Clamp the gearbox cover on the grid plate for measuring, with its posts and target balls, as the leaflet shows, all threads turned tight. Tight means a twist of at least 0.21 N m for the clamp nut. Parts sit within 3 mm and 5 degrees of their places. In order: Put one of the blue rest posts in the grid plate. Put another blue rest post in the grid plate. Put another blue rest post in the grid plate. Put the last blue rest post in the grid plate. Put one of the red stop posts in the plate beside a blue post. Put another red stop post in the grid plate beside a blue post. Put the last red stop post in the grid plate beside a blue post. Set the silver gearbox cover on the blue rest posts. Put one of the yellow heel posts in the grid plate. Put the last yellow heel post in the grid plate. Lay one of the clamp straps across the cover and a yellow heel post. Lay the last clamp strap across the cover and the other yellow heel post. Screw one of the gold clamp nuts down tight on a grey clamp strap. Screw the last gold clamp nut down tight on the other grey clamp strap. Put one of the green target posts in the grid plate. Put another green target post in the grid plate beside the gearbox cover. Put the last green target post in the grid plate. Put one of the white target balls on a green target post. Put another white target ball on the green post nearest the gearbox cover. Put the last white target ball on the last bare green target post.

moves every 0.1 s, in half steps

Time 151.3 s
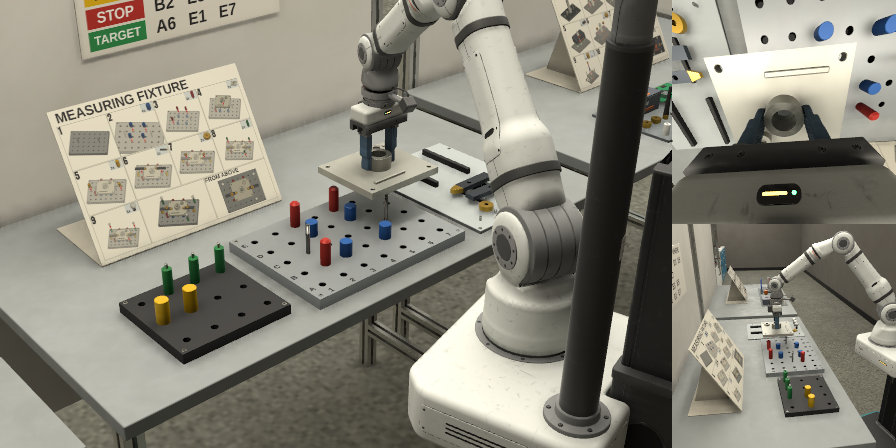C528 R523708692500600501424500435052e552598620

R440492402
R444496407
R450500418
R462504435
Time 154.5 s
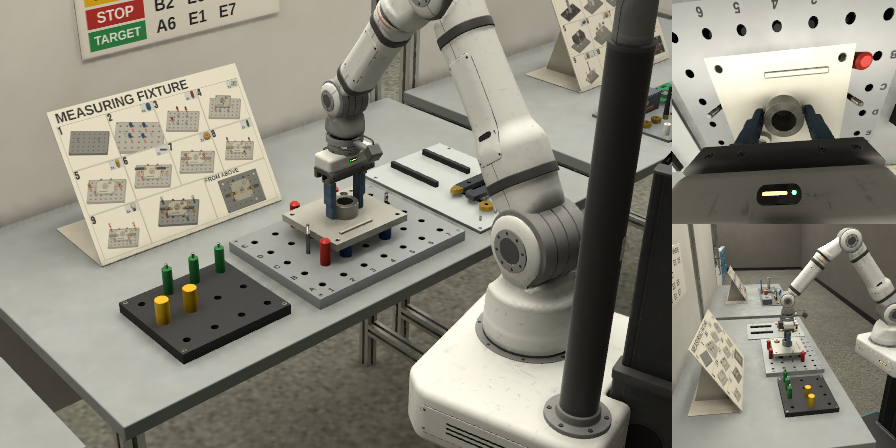C528 R507720667500600500424500435062e543596612

hold
R500502500500500500500
hold
hold
hold
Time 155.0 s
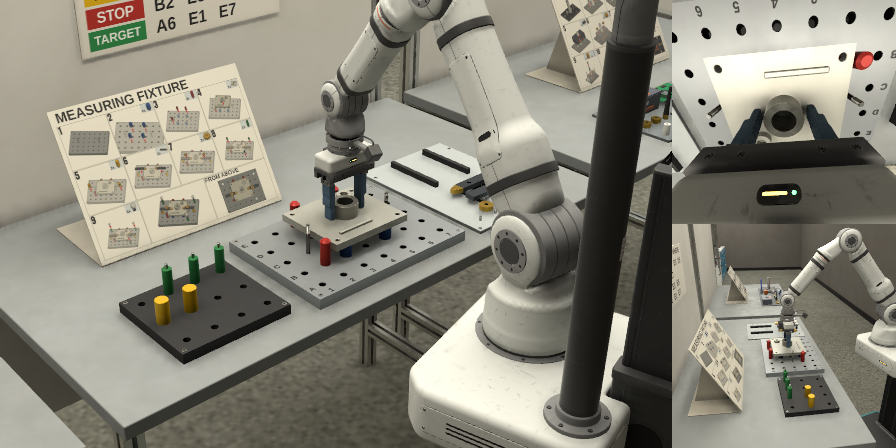C528 R507720667500600500424500435064e543596612

R502466499
R499436496500500500474
R481422481
R460436462
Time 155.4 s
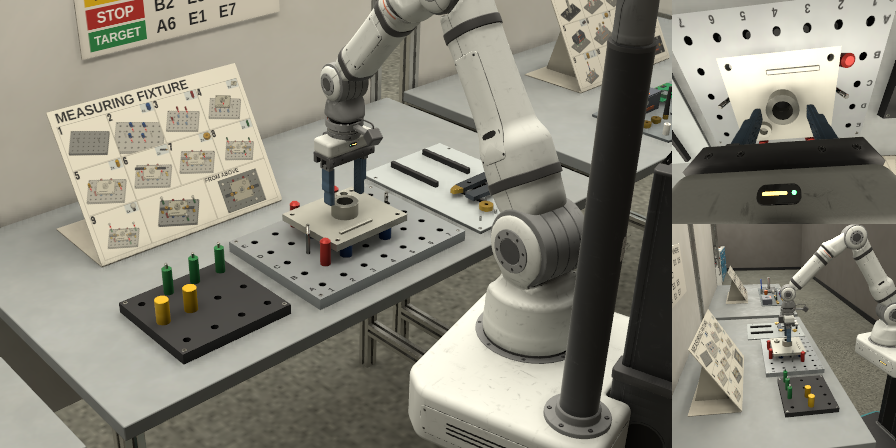C528 R506710666500600500424500435061e546592607

R437456443
R424472428
R416486418
R414496417
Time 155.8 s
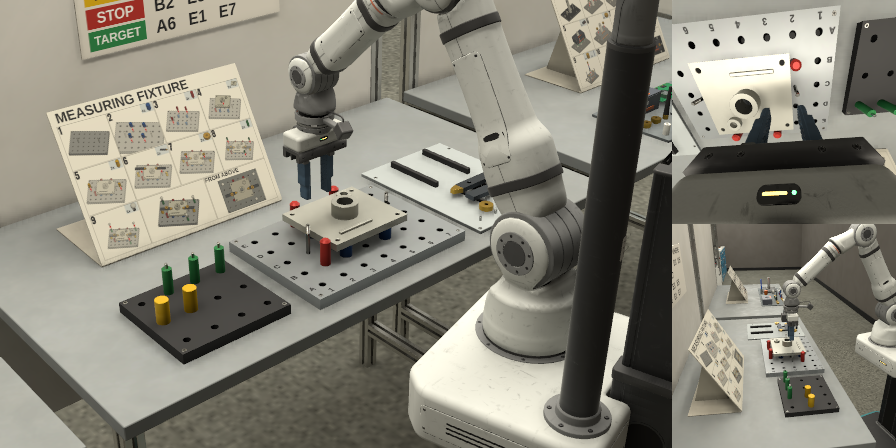C528 R494704654500600500424500435038e542589598

R414502417
R414506417
R414510417
R414514419
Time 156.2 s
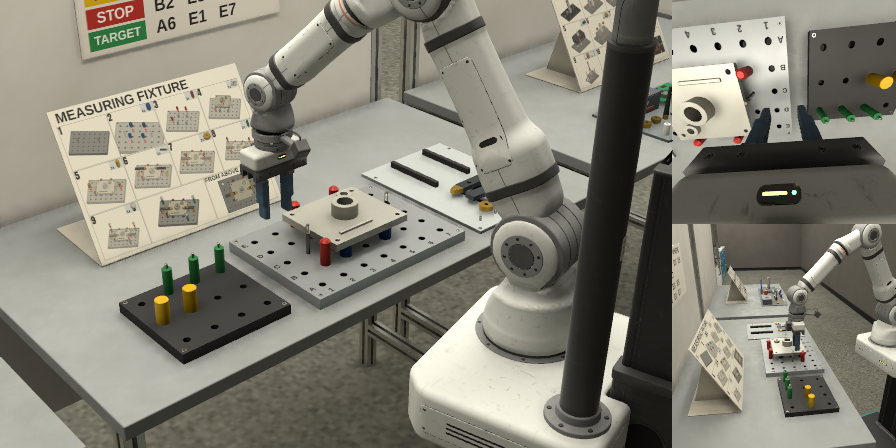C528 R476704637500600500424501435038e534590592

R414516419
R414520419
R414524419
R418528422
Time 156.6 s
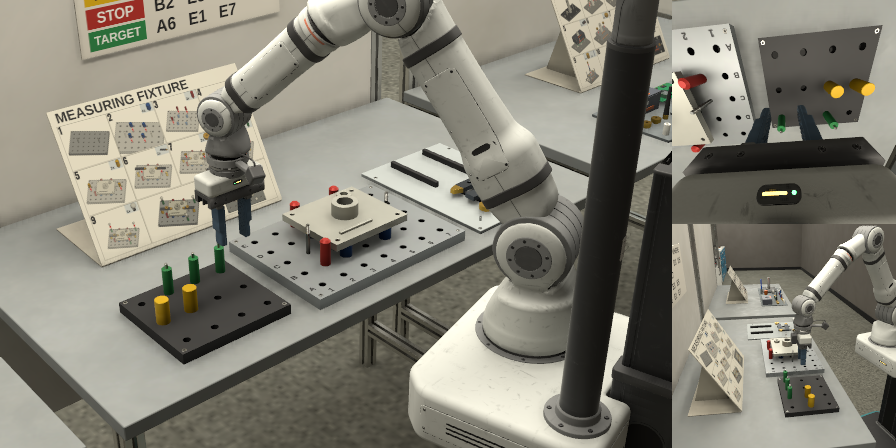C528 R456708618500600500424500435038e524594586

R424530428
R433532438
R451534453
R467532469
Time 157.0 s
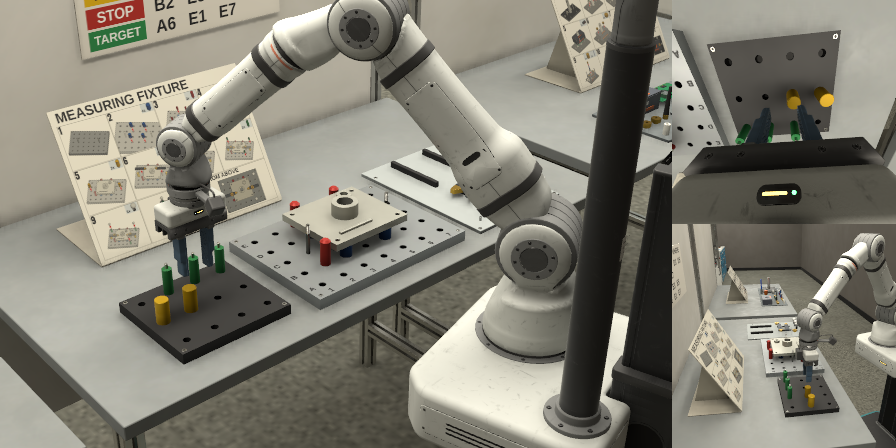C528 R443715605500600500424500435038e513601582

R484522484
hold
hold
hold
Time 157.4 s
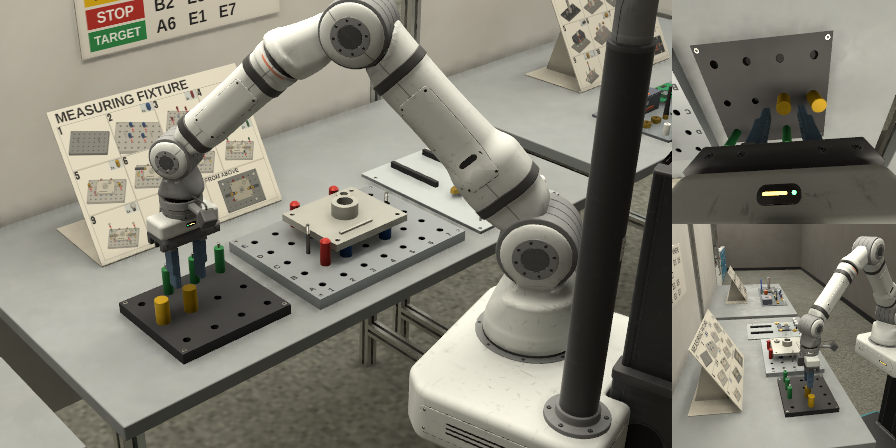C528 R441718603500600500424500435038e511603582

hold
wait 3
R499500503
hold
hold
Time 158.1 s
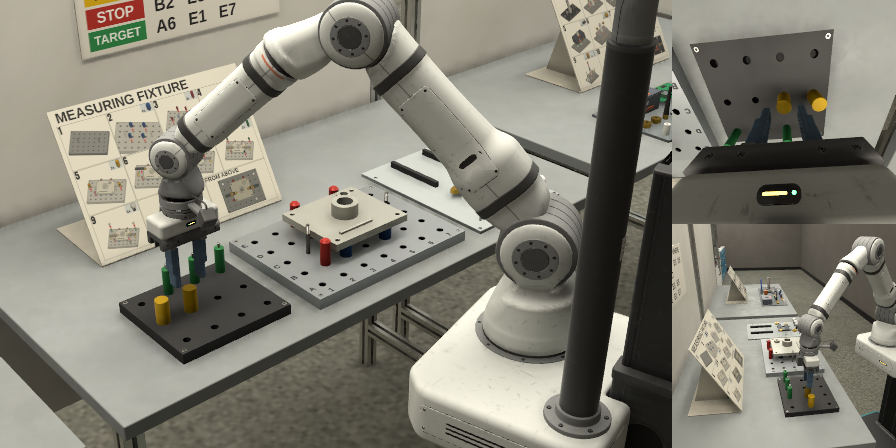C528 R440718604500600500424500435038e511603582

hold
R502518499
R500540500
R500552500
R498548501
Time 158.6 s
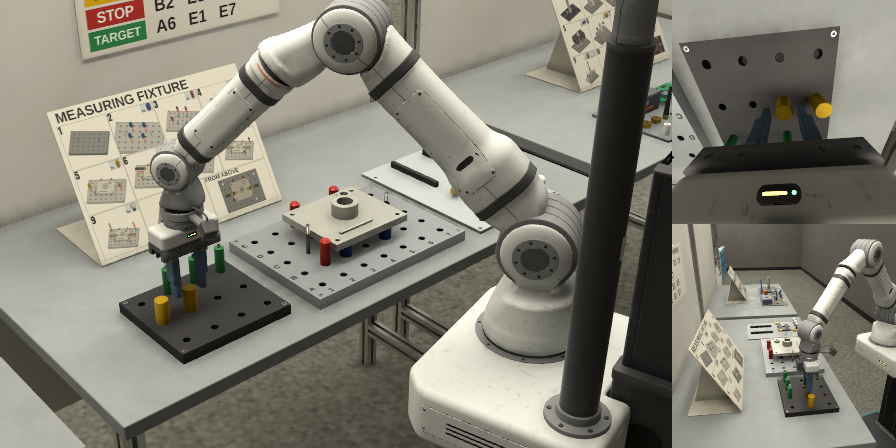C528 R440725604500600500424500435038e508606583

R500528500
R500512500
R500500500
R500498500500500500462
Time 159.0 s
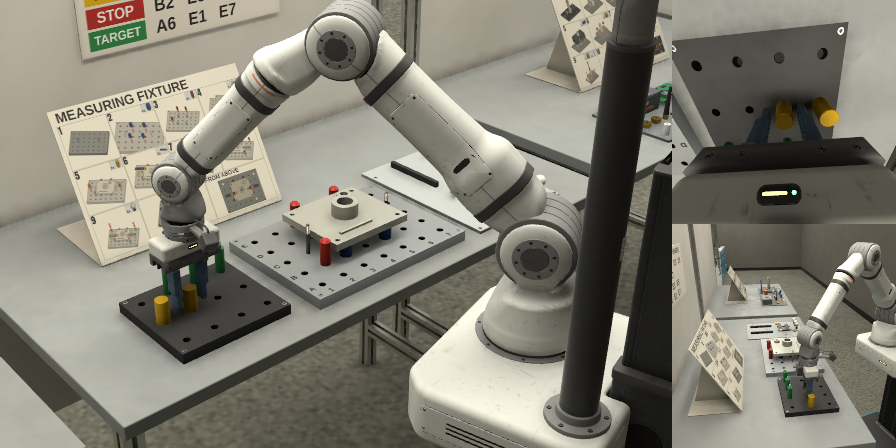C528 R440729604500600500424500435038e506608583

R500498500
hold
hold
hold
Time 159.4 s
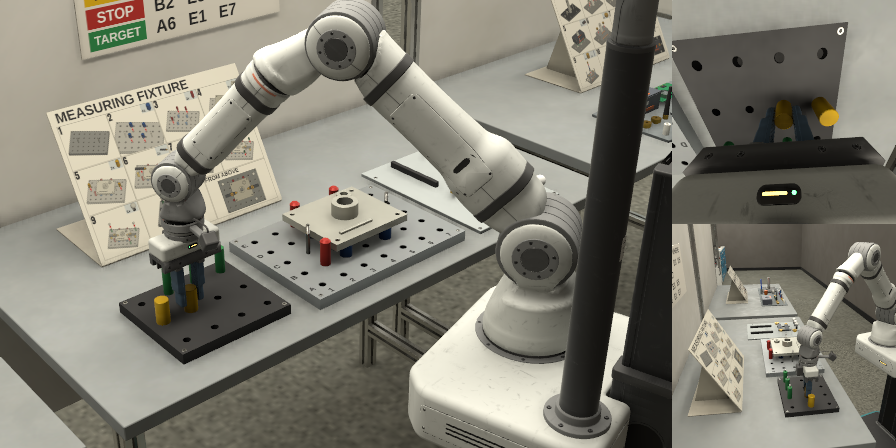C528 R440728604500600500424500435024e506607583

hold
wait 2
R500474500
R503448501
R517428513
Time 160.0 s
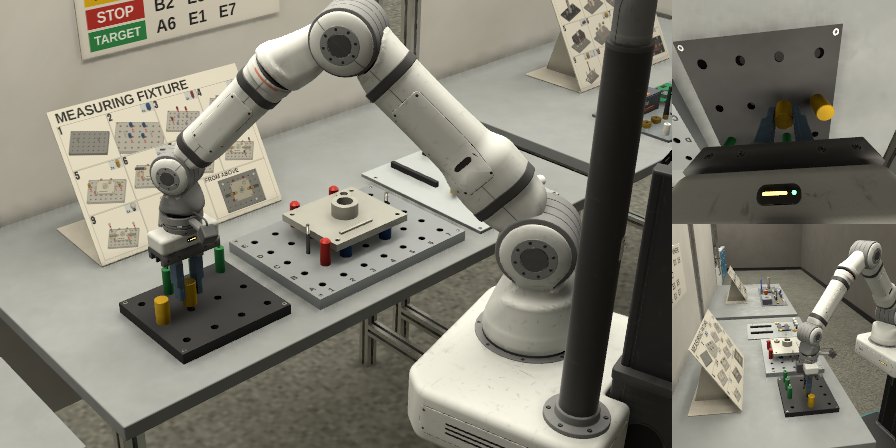C528 R440724604500600500424500435023e509605583

R535432531
R556450555
R576472570
R584492578
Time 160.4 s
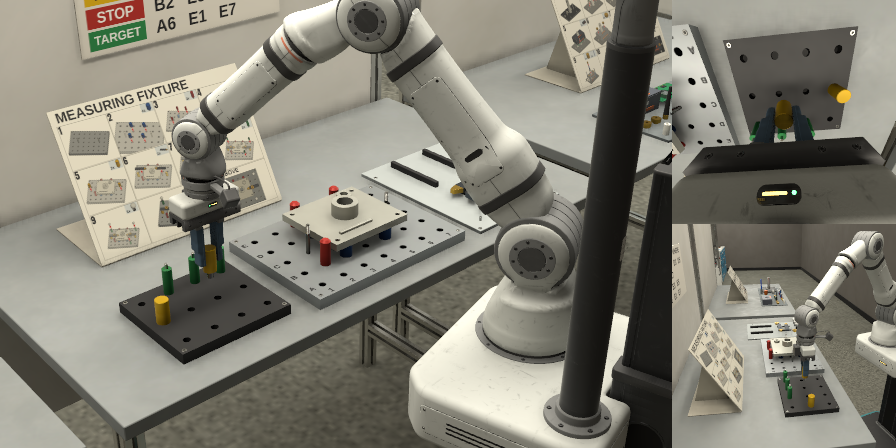C528 R451713614499600500424499435023e519597586

R585504579
R585512579
R584518578
R576522572
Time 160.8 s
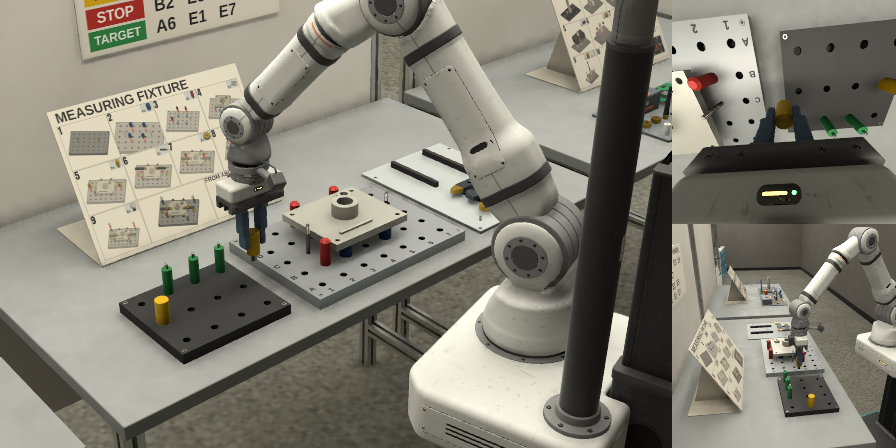C528 R468715630500600500424499435023e527595593

R567526562
R552530548
R537528534
R520518517
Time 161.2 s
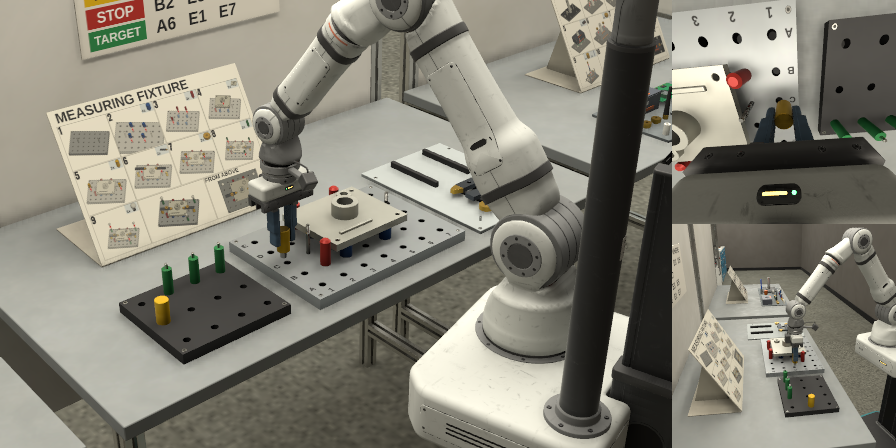C528 R479721640500600500424500435023e530596599

hold
hold
hold
R499504503
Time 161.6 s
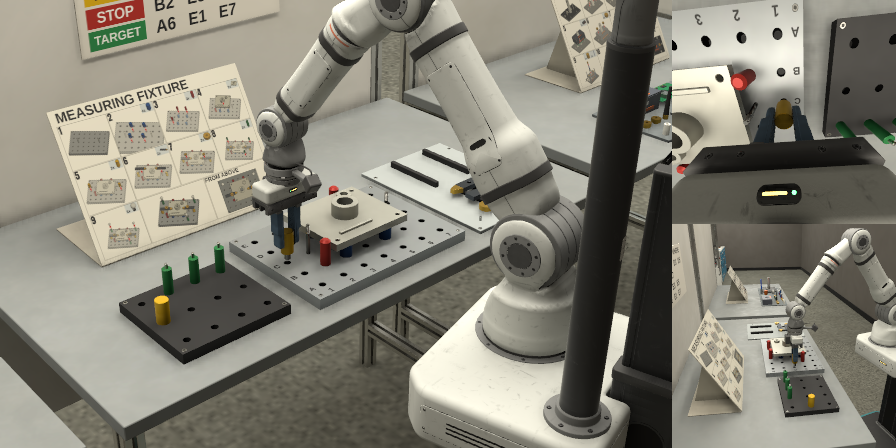C528 R480722641500600500424500435023e530596600

R499510503
R498516501
R500518500
R500522500
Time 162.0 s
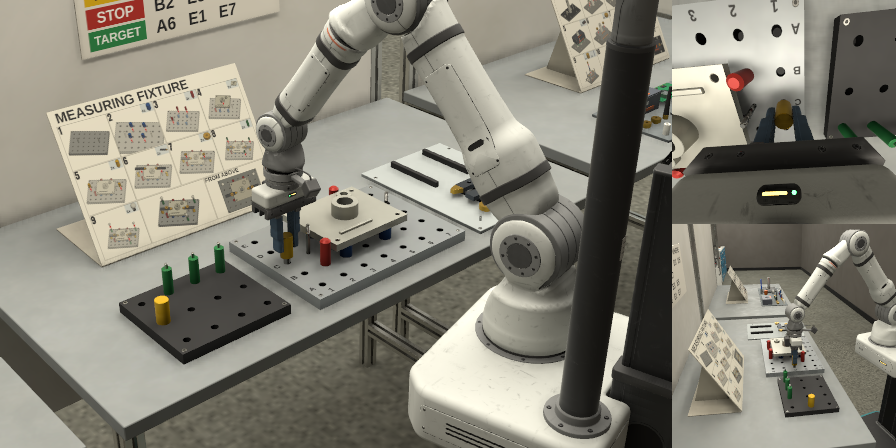C528 R480725641500600500424500435023e528597601

R500524500
R500518500
hold
hold
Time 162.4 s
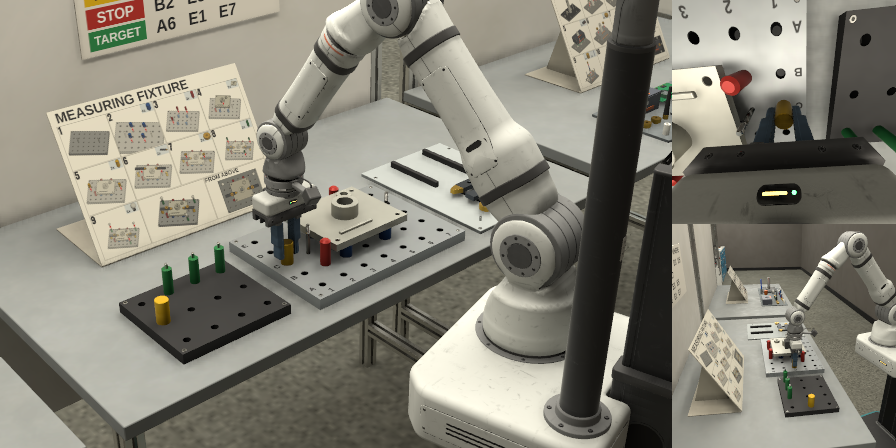C528 R480728641500600500424500435023e527599602

R500502500500500500513
hold
hold
hold
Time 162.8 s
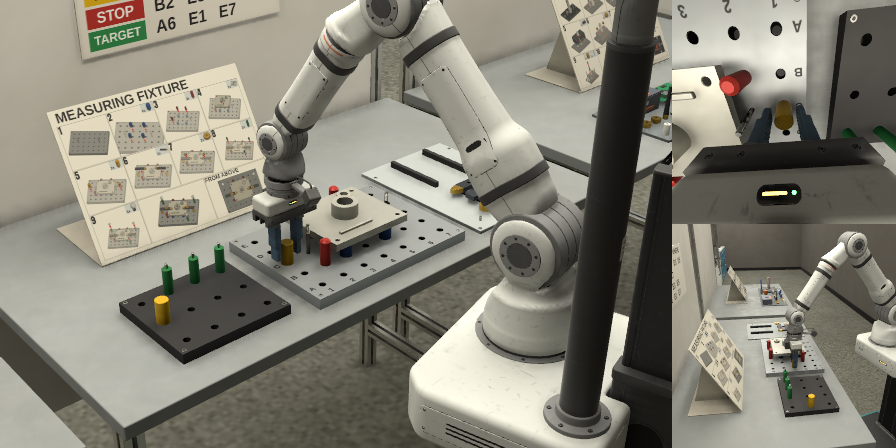C528 R480728641500600500424500435036e527599603

hold
hold
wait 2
R500462500
R497428497500500500503
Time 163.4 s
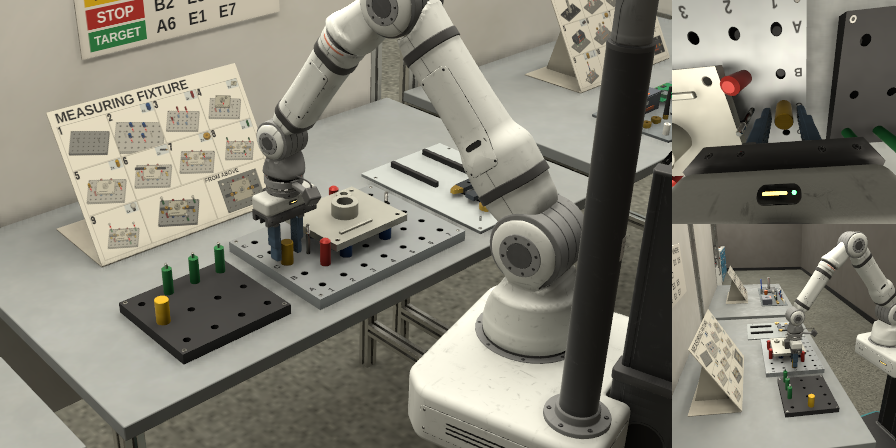C528 R480728641500600500424500435036e528598602

R484414484
R465430465
R440452446
R424468430
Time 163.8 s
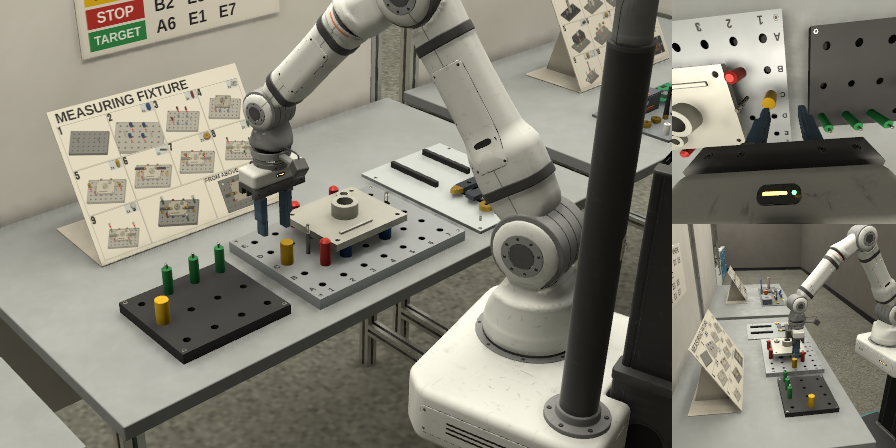C528 R473711635500600500424500435039e531593594

R415486421
R412496419
R412504419
R414508419
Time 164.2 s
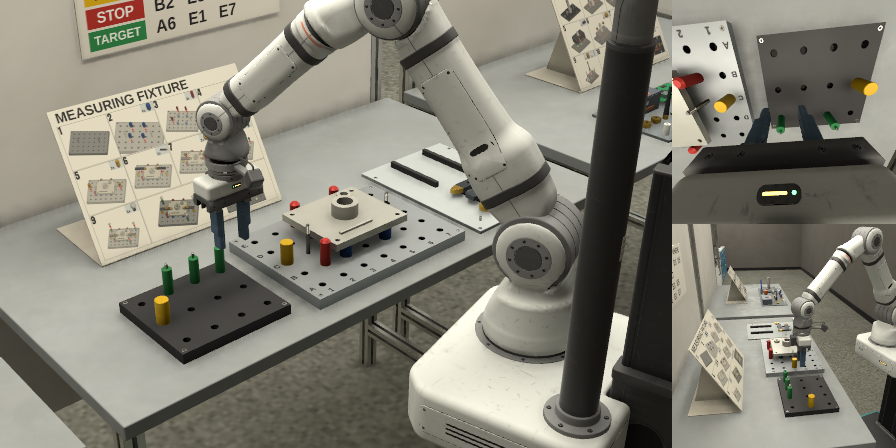C528 R456710619500600500424500435039e523595587

R414514419
R415520421
R421522427
R430522435
